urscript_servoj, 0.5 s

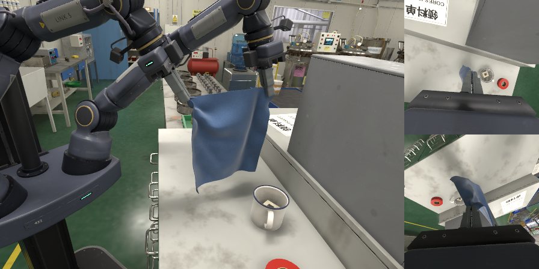R joints -82 58 -81 60 55 77 172, 469 187 306, 37 40 -84, -48 86 20, 2. L joints 17 38 52 34 -66 102 -126, 602 378 309, 29 17 -94, 81 -57 15, 2. Torso joints 576. Camera 790 -213 456, -50 75 -43, 82 57 6
servoj([-1.4329, 1.0095, -1.4220, 1.0442, 0.9584, 1.3463, 3.0089]) # right
rq_move(251) # right
servoj([0.2930, 0.6676, 0.9156, 0.5918, -1.1559, 1.7732, -2.1906]) # left
rq_move(251) # left
set_torso([0.576])

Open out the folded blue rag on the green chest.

servoj([-1.4331, 1.0098, -1.4227, 1.0443, 0.9591, 1.3466, 3.0098]) # right
rq_move(253) # right
servoj([0.2936, 0.6671, 0.9162, 0.5928, -1.1556, 1.7728, -2.1913]) # left
rq_move(255) # left
